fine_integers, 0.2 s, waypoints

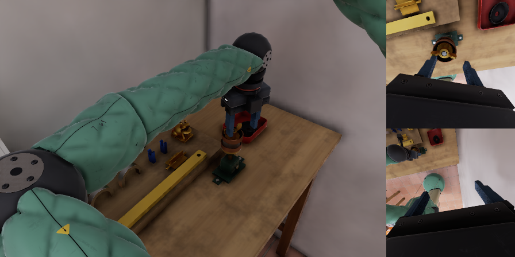R 503 -541 681, 0 0 -100, 0 -100 0, 110. L 639 -268 171, 1 0 -100, -42 -91 0, 63. Camera 352 269 668, 50 -59 -64, -77 -64 -2
50336,-54074,68087,-31410,-4,31,11000,63938,-26830,17140,30661,-6687,114,6348

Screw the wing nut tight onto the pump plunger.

50359,-54175,68019,-31391,-27,28,11000,65541,-26760,17068,30691,-6681,109,6390
